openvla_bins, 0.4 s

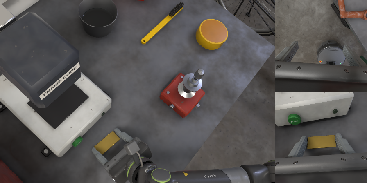R -82 140 725, -62 -34 71, 72 -60 35, 70. L -187 668 336, -14 37 92, -7 -93 36, 110. Camera 744, 14 -37 -92

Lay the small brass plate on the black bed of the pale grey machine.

128 126 124 128 128 127 147 128 128 128 128 128 128 255
